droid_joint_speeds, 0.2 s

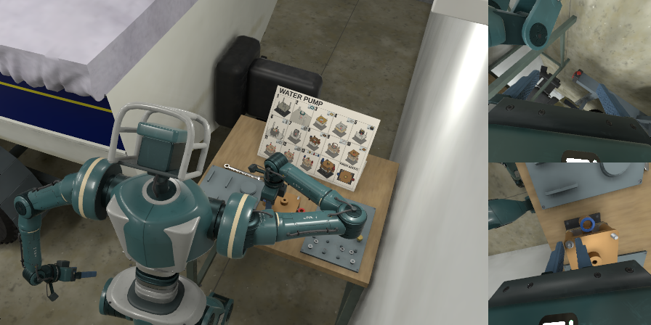R joints 83 69 -87 131 -95 89 -22, 339 -256 923, 0 0 -100, 99 -11 0, 22. L joints 5 57 -119 63 -104 -66 -159, 82 390 557, 61 -46 -64, 18 87 -46, 110. Torso joints 381. Base. Camera -761 -391 2283, 67 15 -72, 27 -96 6

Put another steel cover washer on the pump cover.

[0.24, 0.17, 0.23, 0.04, 0.37, 0.28, -0.26, 0.80, 0.00, 0.00, 0.00, 0.00, 0.00, 0.00, 0.00, 0.00, 0.000, 0.000, 0.000, 0.00]
